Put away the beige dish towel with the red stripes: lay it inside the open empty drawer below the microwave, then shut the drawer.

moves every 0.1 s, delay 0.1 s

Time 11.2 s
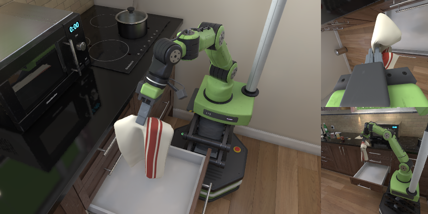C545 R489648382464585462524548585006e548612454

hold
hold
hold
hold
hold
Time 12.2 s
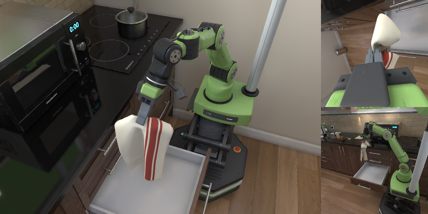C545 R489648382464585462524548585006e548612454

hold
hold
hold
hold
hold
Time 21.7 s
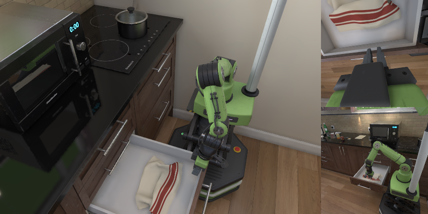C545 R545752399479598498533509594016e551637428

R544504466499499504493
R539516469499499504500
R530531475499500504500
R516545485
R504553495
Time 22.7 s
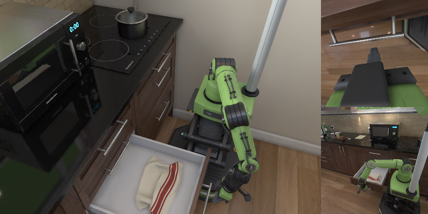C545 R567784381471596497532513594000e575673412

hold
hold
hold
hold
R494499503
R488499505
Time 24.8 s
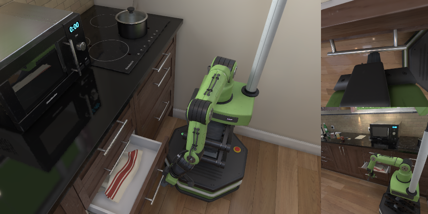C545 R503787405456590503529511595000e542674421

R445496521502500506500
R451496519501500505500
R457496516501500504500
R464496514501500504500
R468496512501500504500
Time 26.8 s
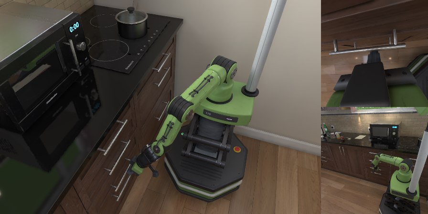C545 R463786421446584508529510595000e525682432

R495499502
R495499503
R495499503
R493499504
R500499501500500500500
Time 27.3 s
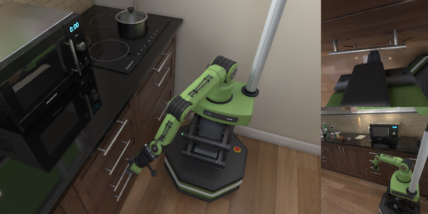C545 R461786421446584508529510595000e524683433

R500498501500500501500
hold
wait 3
R501498501
R506495499
R515492495500500500510
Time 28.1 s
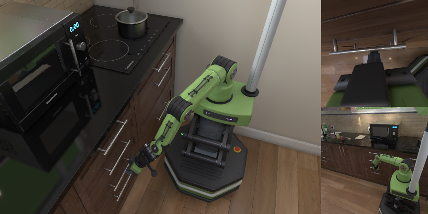C545 R461786421446584508529510595000e524683433

R528486489500500500507
R539481485500500500540
R543474484500500500540
R544472484500500500540
R543471484500500500540
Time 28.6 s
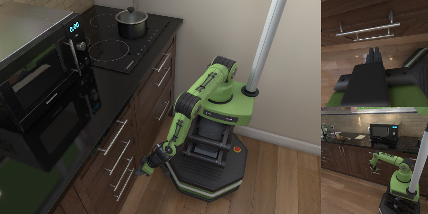C545 R478777415445583507528510595004e531672427

R541472485501501500540
R531478489501501500540
R520486493500500500540
R509493498500500500540
R503496500500500500540
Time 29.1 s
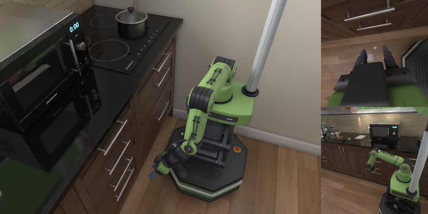C545 R494766409445583507528510595048e542660422

R501499500500500500540
R500499500500500499540
R500499501500500500526
R499499501500500500500
hold
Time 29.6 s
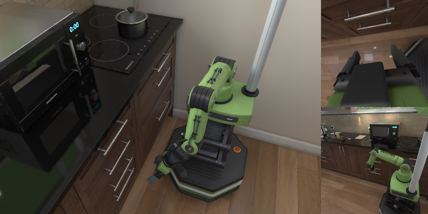C545 R494766409445583508529510595093e543659422

hold
hold
hold
hold
hold
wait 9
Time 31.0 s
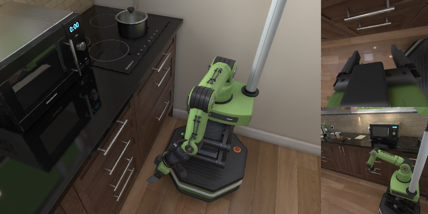C545 R494766409445583508529510595094e543659422

done
